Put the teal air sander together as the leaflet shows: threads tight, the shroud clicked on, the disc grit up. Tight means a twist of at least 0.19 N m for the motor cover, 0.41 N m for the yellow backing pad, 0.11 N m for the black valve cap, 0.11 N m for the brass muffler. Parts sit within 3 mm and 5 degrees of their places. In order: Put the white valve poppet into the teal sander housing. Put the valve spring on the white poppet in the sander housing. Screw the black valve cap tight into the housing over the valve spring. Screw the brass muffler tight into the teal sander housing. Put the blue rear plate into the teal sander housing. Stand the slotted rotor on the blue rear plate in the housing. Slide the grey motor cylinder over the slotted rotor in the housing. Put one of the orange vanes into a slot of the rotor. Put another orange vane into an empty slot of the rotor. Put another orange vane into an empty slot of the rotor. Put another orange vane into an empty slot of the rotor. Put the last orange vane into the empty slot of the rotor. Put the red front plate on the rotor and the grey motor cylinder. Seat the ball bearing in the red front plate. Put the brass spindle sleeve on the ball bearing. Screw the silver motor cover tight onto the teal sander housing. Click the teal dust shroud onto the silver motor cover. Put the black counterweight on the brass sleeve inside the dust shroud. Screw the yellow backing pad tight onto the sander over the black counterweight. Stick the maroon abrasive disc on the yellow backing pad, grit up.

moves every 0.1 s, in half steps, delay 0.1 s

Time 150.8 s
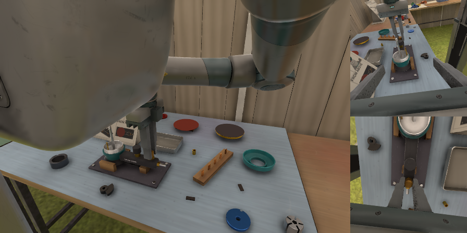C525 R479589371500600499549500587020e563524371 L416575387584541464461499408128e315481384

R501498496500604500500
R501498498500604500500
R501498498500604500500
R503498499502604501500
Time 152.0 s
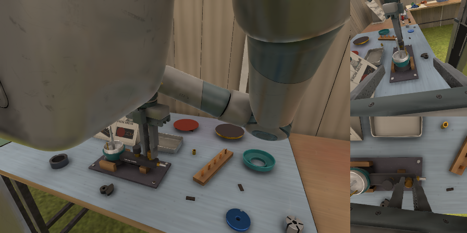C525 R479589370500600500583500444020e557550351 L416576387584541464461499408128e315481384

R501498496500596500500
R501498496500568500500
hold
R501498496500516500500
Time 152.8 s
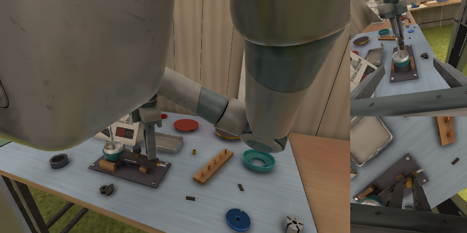C525 R479589370500600500538500408020e554554347 L416576387584541464461499408128e315481385

R501498498500500500512
hold
hold
hold
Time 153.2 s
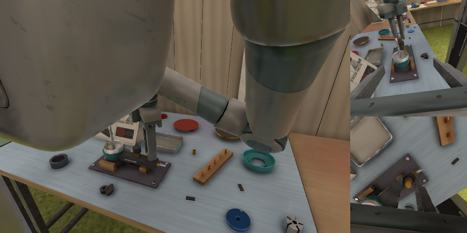C525 R479589370500600500538500408032e554554347 L416575387584541464461499408128e315481385

hold
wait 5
R501500496500492500500
R501500496500468500500
R501498496500444500500
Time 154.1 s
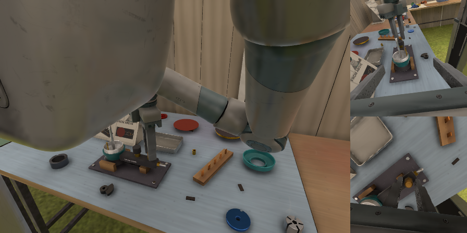C525 R479589370500600500540500408032e554554347 L416575387584541464461499408128e315481385

R501498498500426500500
R501498498500416500500
R501498498500414500500
R501498496499412502500
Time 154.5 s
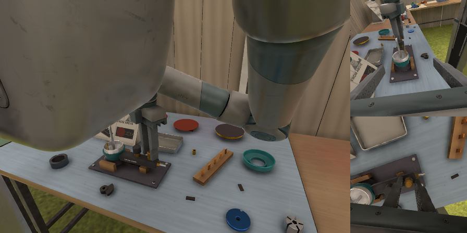C525 R479589370501600500571500429032e557549352 L416575387584541464461499408128e315481385

R501498496499412502500
R501498498499412502500
R503498497500412500500
R503498499500412500500
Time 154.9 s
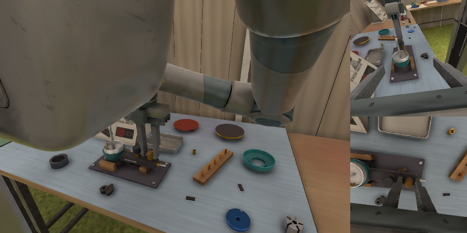C525 R479589370500600500595500469032e560542358 L416575387584541464461499408128e315481385

R501498496498412499500
R501498498498412499500
R501498496498412499500
R501498498499412502500
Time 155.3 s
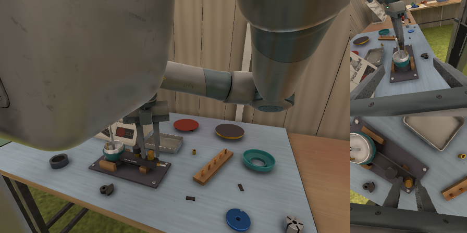C525 R479589370501600500599499515032e562535363 L416575387584541464461499408128e315481385

R501498498499414502500
R501498496499412502500
R501498496500412500500
R501498498500412500500
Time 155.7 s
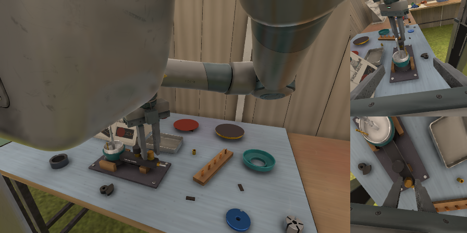C525 R479589370501600500582500557032e563528368 L416575387584541464461499408128e315481385

R501498498500412500500
R501498498498412499500
R501500498498412499500
R503500499498412499500
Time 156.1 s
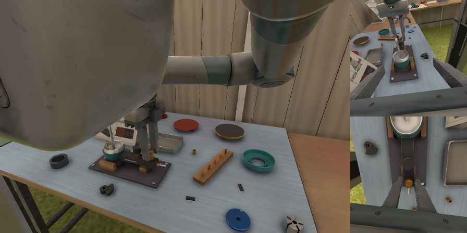C525 R479589371501600500547500588032e563521373 L416575387584541464461499408128e315481384

R501498498499412502500
R501498496499412502500
R501498498499412502500
R501498496500412500500
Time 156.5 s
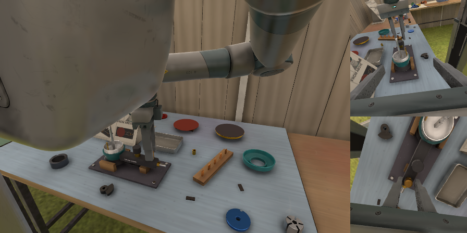C525 R479589371501600500503500600032e563514377 L416575387584541464461499408128e315481384

R501498498500420500500
R501498496500444500500
hold
hold
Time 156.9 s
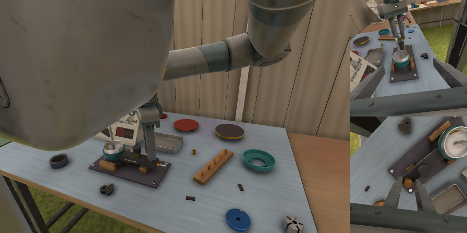C525 R479589371501600500464500593032e561508380 L416575387584541464461499408128e315481384

R501498498
hold
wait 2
R501498498500500500496
hold
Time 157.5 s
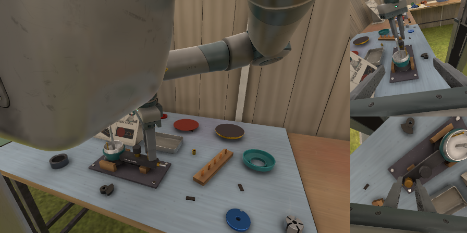C525 R479589371501600500462500592032e561507380 L416575387584541464461499408128e315481384

R501498498500500500496
hold
R501500498500500500496
hold
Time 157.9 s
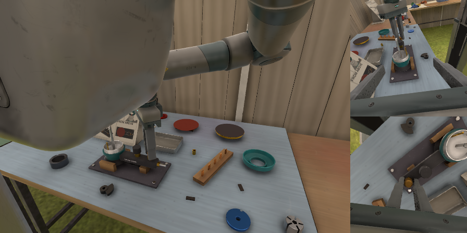C525 R479589371501600500462500592024e561507380 L416575387584541464461499408128e315481384

R501500498500500500496
hold
R501498498500500500496
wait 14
R501498496500510500500
R501498496500540500500
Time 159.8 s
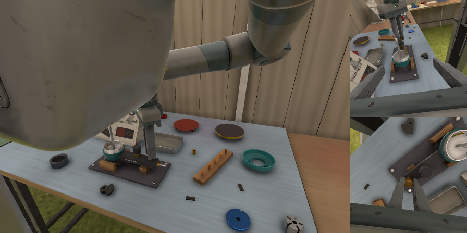C525 R479589371501600500462501592020e561507380 L416575387584541464461499408128e315481384

R501498496500572500500
R501498496500596500500
R501498496502606501500
R501498496502612501500
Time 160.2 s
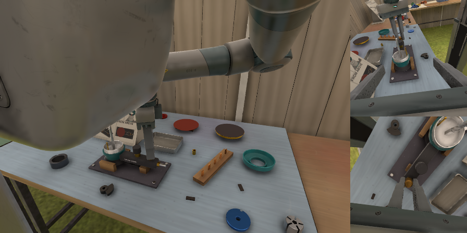C525 R479589371501600499496501600020e562512378 L416575387584541464461499408128e315481384

R501498496502612501500
R501498496500614500500
R501498496500614500500
R501498496500614500500
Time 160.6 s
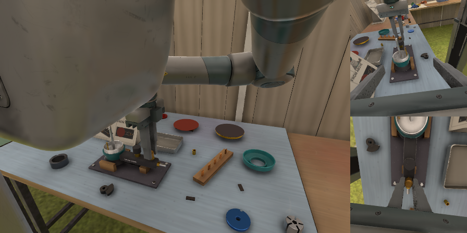C525 R479589370501600500552500585020e563521372 L416575387584541464461499408128e314481384

R501498498500614500500
R501498498500614500500
R501498498502614501500
R501498498502614501500
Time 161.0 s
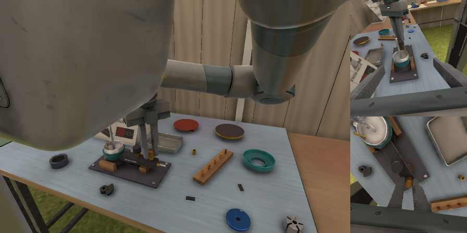C525 R479589370500600499591500541020e563531366 L416575387584541464461499408128e315481384

R501498498502612501500
R501498498502612501500
R501498498500612500500
R501498498500614500500
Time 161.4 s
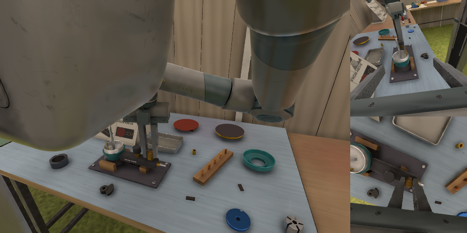C525 R479589370500600500598500483020e561540359 L416575387584541464461499408128e315481384

R501498498500614500500
R501498498502614501500
R501498498502614501500
R501498498502604501500
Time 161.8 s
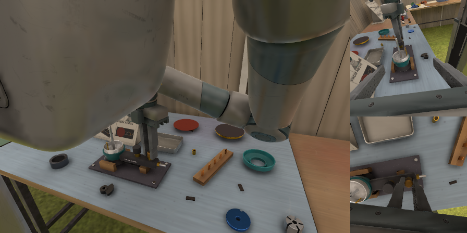C525 R479589370500600500572500430020e557549351 L416575387584541464461499408128e315481384

R501498498500574500500
hold
hold
hold
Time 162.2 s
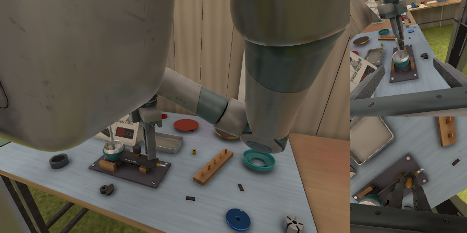C525 R479589370500600500540500408020e554554347 L416575387584541464461499408128e315481385

hold
hold
R501498498500500500514
R501498498500500500512
hold
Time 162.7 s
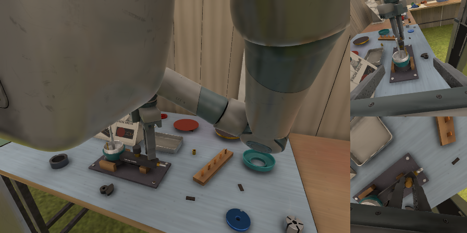C525 R479589370500600500539500408028e554554347 L416575387584541464461499408128e315481385

hold
hold
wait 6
R501500496500492500500
R501500496500470500500
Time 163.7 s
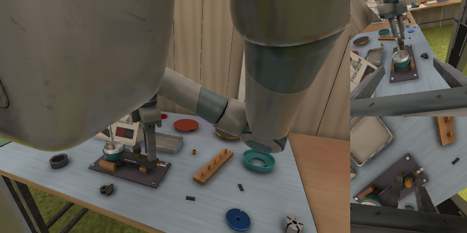C525 R479589370500600500539500408032e554554347 L416575387584541464461499408128e315481385

R501498496500444500500
R501498498500426500500
R503498499500416500500
R501498498500414500500
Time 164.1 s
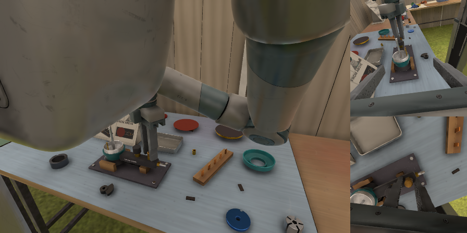C525 R479589370500600500562500422032e556551350 L416575387584541464461499408128e315481385

R503498497499412502500
R501498496499412502500
R503498499499412502500
R501498498500412500500
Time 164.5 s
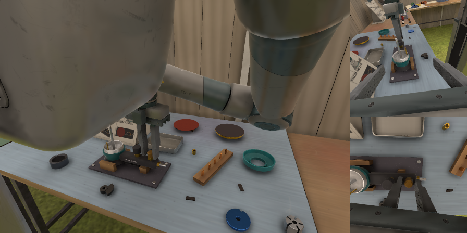C525 R479589370500600500591500458032e559544356 L416575387584541464461499408128e315481385

R501498498500412500500
R501498496498412499500
R501498496498412499500
R501498496498412499500
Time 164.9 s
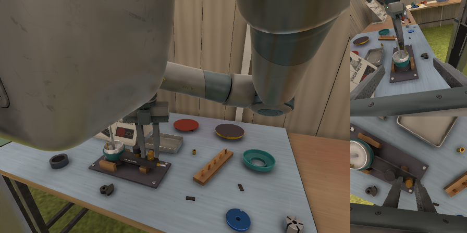C525 R479589370501600500600499503032e562537362 L416575387584541464461499408128e315481385

R501498498499412502500
R501498498499412502500
R501498496499412502500
R501498496500412500500
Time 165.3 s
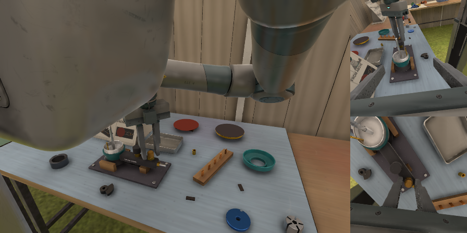C525 R479589370501600500588500548032e563530367 L416575387584541464461499408128e315481385

R501498496500412500500
R501498498500412500500
R501498498498412499500
R501500498498414499500
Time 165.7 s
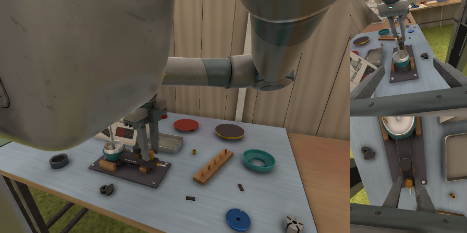C525 R479589370501600500557499582032e563523371 L416575387584541464461499408128e315481384

R503500499498414499500
R501498498499412502500
R501498498499412502500
R501498498499412502500
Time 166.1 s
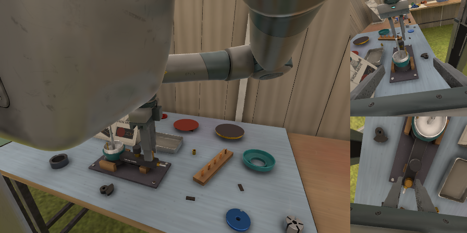C525 R479590371501600500515500599032e562516376 L416576387584541464461499408128e315481384

R501498498500412500500
R501498498500420500500
R501498496500442500500
hold
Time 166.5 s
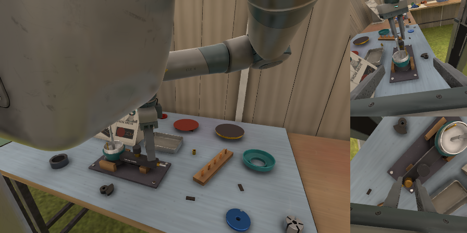C525 R479589371501600500470500595032e561510379 L416575387584541464461499408128e315481384

hold
hold
hold
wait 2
R501498498500500500496
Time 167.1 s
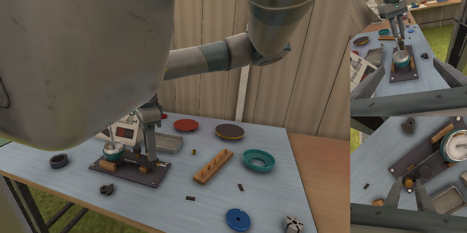C525 R479589371501600500461500592032e561508380 L416575387584541464461499408128e315481384

hold
R501498498500500500496
hold
R501500498500500500496
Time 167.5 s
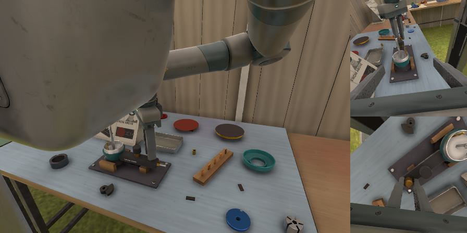C525 R479589371501600500461500592024e561507380 L416575387584541464461499408128e315481384

hold
R501500496500500500496
hold
R501500496500500500496
hold
hold
hold
R501498498
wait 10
R501498498500510500500
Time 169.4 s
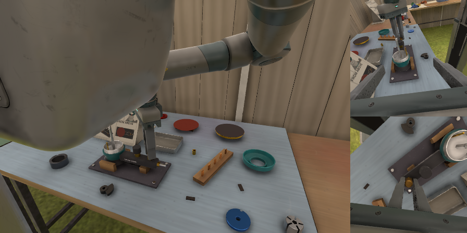C525 R479589371501600500461501592020e561507380 L416575387584541464461499408128e315481384

R501498498500540500500
R501498496500572500500
R501498496500596500500
R501498496502608501500
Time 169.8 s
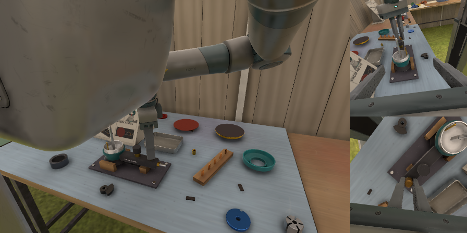C525 R479589371501600500482501598020e562510379 L416575387584541464461499408128e315481384

R501498496502612501500
R501498498502614501500
R501498498500614500500
R501498498500614500500
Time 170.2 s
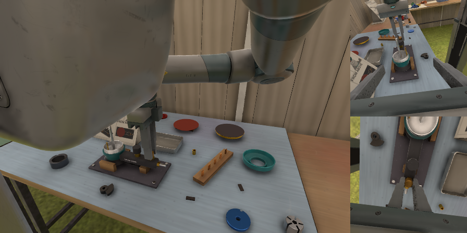C525 R479589371501600500539500592020e563519374 L416575387584541464461499408128e315481384

R501498498500614500500
R501498498502614501500
R501498498502614501500
R501498498502612501500
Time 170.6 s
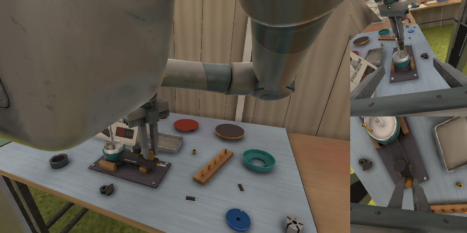C525 R479589370501600499584500554020e563528368 L416575387584541464461499408128e315481384

R501498498502612501500
R501498498502614501500
R501498498502614501500
R501498498500614500500
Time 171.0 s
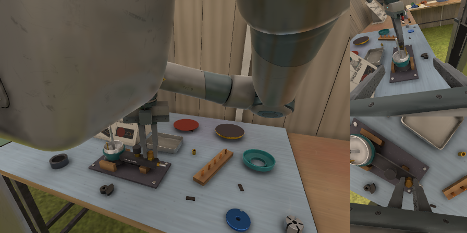C525 R479589370500600499600500497020e562538361 L416575387584541464461499408128e315481384

R501498498500614500500
R501498498500614500500
R501498498500614500500
R501498498502614501500
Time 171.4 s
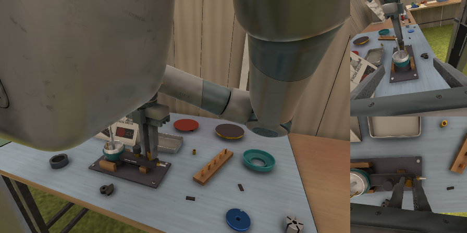C525 R479589370500600499581500441020e558547353 L416575387584541464461499408128e315481384

R501498498502604501500
R501498498502574501500
hold
hold
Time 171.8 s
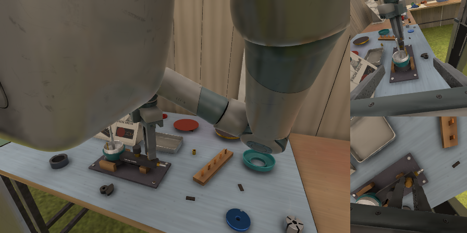C525 R479589370500600500542500409020e554554347 L416575387584541464461499408128e315481385

hold
hold
hold
R501498498500500500515
R501498498500500500512
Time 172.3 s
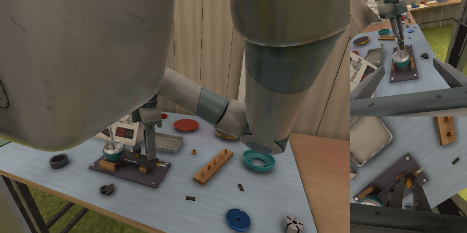C525 R479589370500600500538500408020e554554346 L416576387584541464461499408128e315481385

hold
hold
hold
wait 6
R501500496500492500500
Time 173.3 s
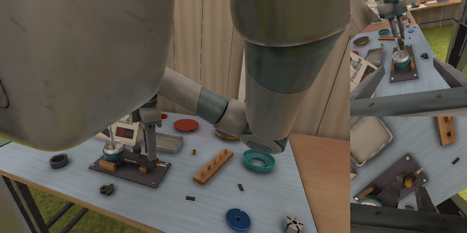C525 R479589370500600500538500408032e554554347 L416575387584541464461499408128e315481385

R501500496500470500500
R501498496500444500500
R501498498500426500500
R501498498500416500500
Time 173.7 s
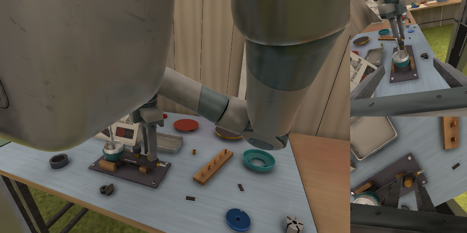C525 R479590370500600500553500415032e555553348 L416575387584541464461499408128e315481385

R501498498500412500500
R501498496499412502500
R501498496499412502500
R503498497499412502500
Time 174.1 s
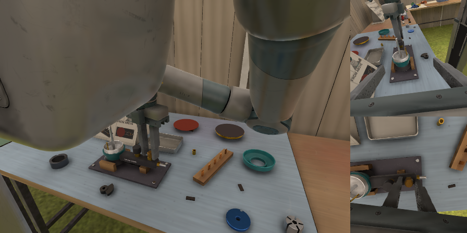C525 R479589370500600500585500448032e558546354 L416576387584541464461499408128e315481385

R503498497500412500500
R503498499500412500500
R501498498498412499500
R501498498498412499500
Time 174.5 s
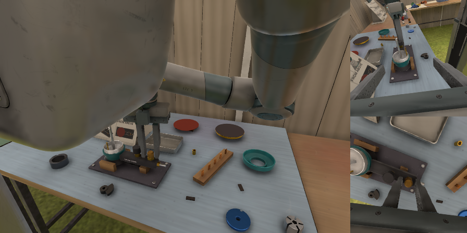C525 R479589370500600500600500491032e561539360 L416575387584541464461499408128e315481385

R501498498498414499500
R500498496499414502500
R501498496499412502500
R501498496499412502500
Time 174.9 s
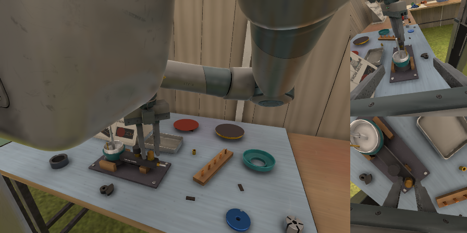C525 R479589370501600499593500537032e562532365 L416576387584541464461499408128e315481385

R501498498500412500500
R501498498500412500500
R501498498500412500500
R501498498498412499500
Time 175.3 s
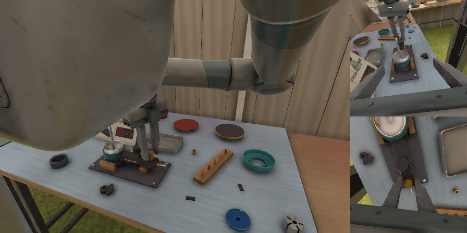C525 R479589370501600500567500575032e563525370 L416575387584541464461499408128e315481384

R503500499498412499500
R503498499498412499500
R501500496499412502500
R501498496499412502500
